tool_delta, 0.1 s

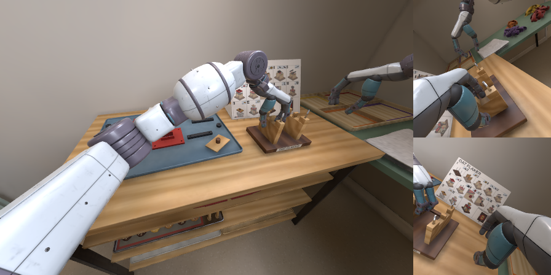R 530 236 502, -5 99 9, -21 -10 97, 47, tips 21 25 153, 30 91 154, 6 92 154. L 268 306 486, 7 100 -1, -97 7 -22, 44, tips 22 -26 153, 30 -90 155, 6 -90 154. Camera 402, 0 62 78, 100 0 0

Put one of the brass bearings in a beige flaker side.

R500500500500500500499t500499500m500499500 L500500496t500501500i500501500m500500500
